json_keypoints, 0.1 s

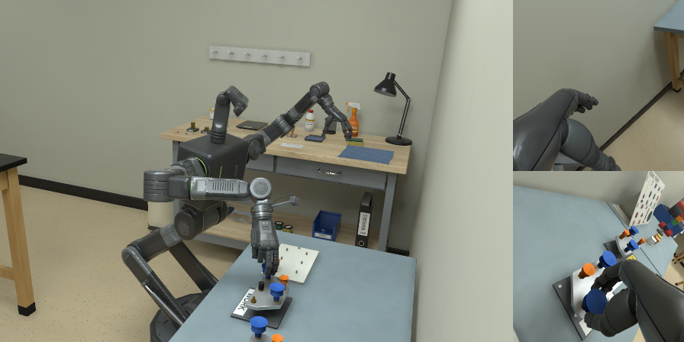R 552 -442 949, 1 0 -100, 64 -76 1, 32, tips 15 20 125, 24 67 126, 5 67 125, -10 43 56, -22 42 51. L 374 469 1127, 0 0 -100, -100 0 0, 96, tips 15 12 123, 21 -106 124, 4 -106 125, -13 -107 122, -28 -104 102. Base. Camera 1094 -1472 1635, -48 82 -32, 86 51 4
{"right": {"points": [550.8, -441.9, 1069.3, 535.1, -422.5, 949.1, 568.6, -462.2, 949.5], "thumb": [15.3, 20.3, 124.6], "index": [23.8, 67.3, 126.1], "middle": [5.0, 67.1, 125.3], "ring": [-9.8, 42.6, 55.9], "little": [-22.3, 42.2, 50.8]}, "left": {"points": [373.9, 469.5, 1247.3, 315.8, 469.4, 1127.4, 431.8, 469.4, 1127.2], "thumb": [15.0, 12.0, 123.1], "index": [21.1, -105.6, 124.2], "middle": [4.0, -106.2, 125.3], "ring": [-12.6, -106.9, 121.5], "little": [-28.2, -104.4, 102.2]}, "base": [0.0, 0.0, 0.000]}

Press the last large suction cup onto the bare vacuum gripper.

{"right": {"points": [551.3, -442.3, 1069.5, 533.9, -421.3, 949.4, 569.5, -463.5, 949.5], "thumb": [15.3, 19.6, 123.7], "index": [23.8, 70.3, 125.1], "middle": [5.0, 70.1, 124.3], "ring": [-10.4, 42.4, 56.1], "little": [-22.1, 42.3, 50.8]}, "left": {"points": [374.0, 469.5, 1247.0, 315.9, 469.4, 1127.1, 431.9, 469.4, 1127.0]}}
